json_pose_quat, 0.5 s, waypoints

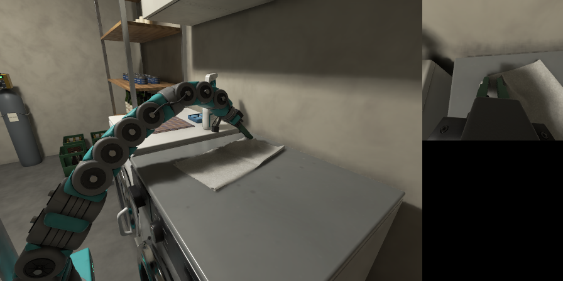R 815 22 870, 69 -15 -71, -20 -98 0, 18. Camera 233 -537 1155, 53 77 -37, 83 -56 2
{"arm": {"position": [0.815, 0.022, 0.870], "rotation": [0.040, 0.919, -0.094, 0.381], "gripper": 0.018}}

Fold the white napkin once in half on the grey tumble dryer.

{"arm": {"position": [0.815, 0.022, 0.861]}}
